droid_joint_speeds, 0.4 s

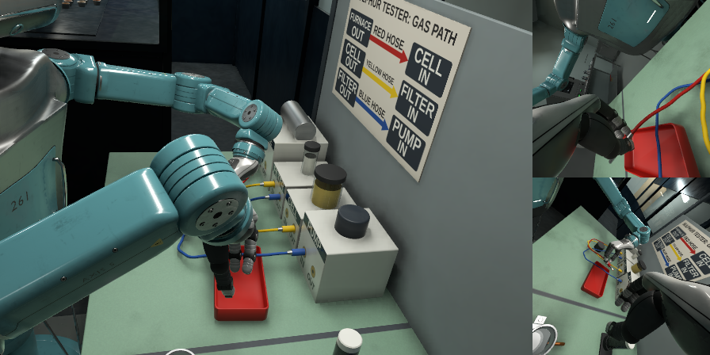R joints 111 51 -74 84 114 -80 -47, 568 -235 252, 15 -2 -99, 16 99 0, 30, tips 15 24 124, 21 69 125, 4 69 125. L joints 92 30 -74 85 117 -72 -90, 530 35 117, 26 -31 -92, 67 74 -6, 8, tips 15 -33 125, 21 -55 126, 5 -56 126. Torso joints 204. Base. Camera 600 -660 656, -1 86 -51, 99 8 11

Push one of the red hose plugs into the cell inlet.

[0.00, 0.00, 0.00, 0.00, 0.00, 0.00, 0.00, 0.68, 0.000, 0.000, 0.000, 0.000, 0.000, 0.000, 0.000, 0.000, 0.000, 0.04, 0.30, -0.09, 0.21, -0.14, 0.31, 0.44, 1.00, 0.000, 0.000, 0.000, 0.000, 0.000, 0.000, 0.000, 0.000, 0.000, -0.001, 0.000, 0.000, 0.000]
